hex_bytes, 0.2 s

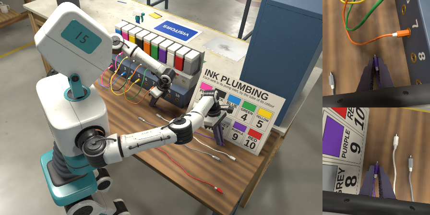R 326 1054 885, 29 93 -23, -62 0 -79, 13. L -15 1055 1152, -30 93 23, 62 0 79, 13. Base. Camera 1071, 2 69 73, 100 -3 0

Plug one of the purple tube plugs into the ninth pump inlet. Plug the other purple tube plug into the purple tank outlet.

825817786800800800FFF82B7EF78A800800800FFF800800800
